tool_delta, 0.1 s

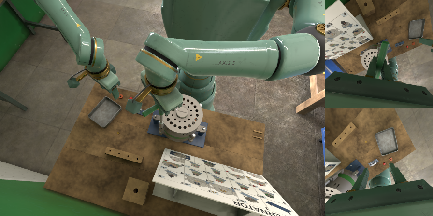R -192 591 337, 0 100 0, -76 0 65, 58. L -1 473 218, 0 100 -1, -56 1 83, 14. Base. Camera 1574, 0 91 41, 100 0 0

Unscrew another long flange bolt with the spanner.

R500500500 L500501501500500557486 B500500500
